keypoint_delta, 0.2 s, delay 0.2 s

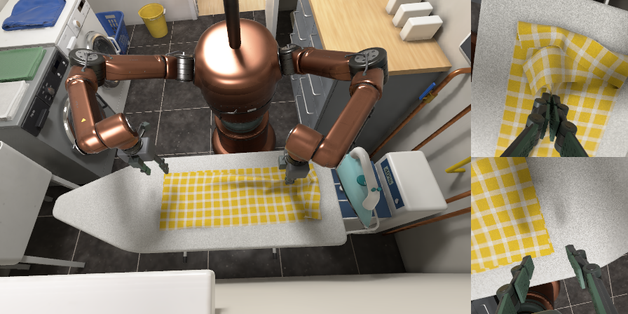R -353 757 341, 1 100 0, -100 1 -4, 58. L 136 784 299, 0 100 -1, 2 -1 -100, 2. Camera 1730, -7 89 45, 100 7 0

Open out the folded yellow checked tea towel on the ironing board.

R500500500 L515429472495499504505499493
